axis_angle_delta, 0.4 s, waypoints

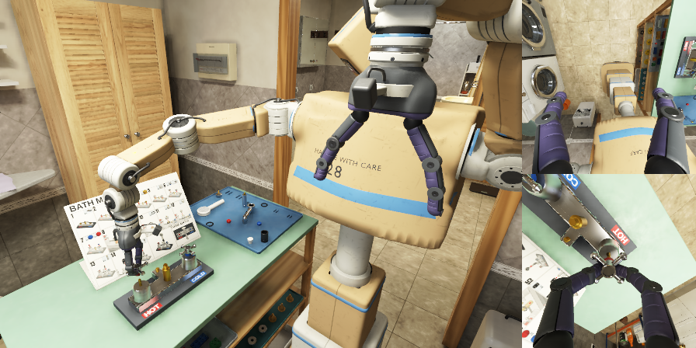R 449 -476 163, 0 0 -100, 72 70 0, 14, tips 0 -16 145, 0 15 145. L 386 120 595, 1 0 -100, 0 -100 0, 126, tips 0 75 146, 0 -74 147. Base. Camera 740 215 759, -72 -57 -40, -63 78 1

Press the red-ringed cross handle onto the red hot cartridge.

right position: -0.1 0.0 -1.6; rotation: 0.09 -0.15 -0.99 0.5; gripper: 0.1; thumb: 0.0 2.5 -1.3; index: 0.0 -3.6 -2.1
left position: 0.0 0.0 0.0
base: 0.0 0.0 0.0
